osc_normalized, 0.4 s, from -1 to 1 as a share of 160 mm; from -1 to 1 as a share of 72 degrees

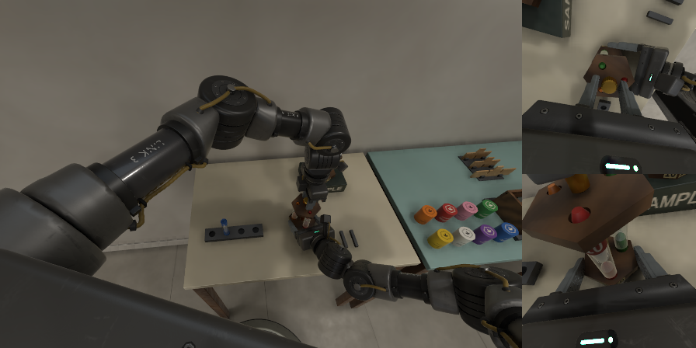R 528 -30 18, 74 45 -50, 52 -86 0, 83. L 536 -26 140, -1 0 -100, -92 -38 1, 34. Base. Head 15 51. Camera 124 19 756, 61 16 -78, 25 -97 0

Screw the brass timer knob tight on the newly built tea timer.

[0.000, 0.000, 0.000, 0.000, 0.000, 0.000, -0.40, 0.002, 0.003, 0.002, 0.002, -0.002, 0.648, 0.37, 0.000, 0.000, 0.000, 0.000, 0.000]
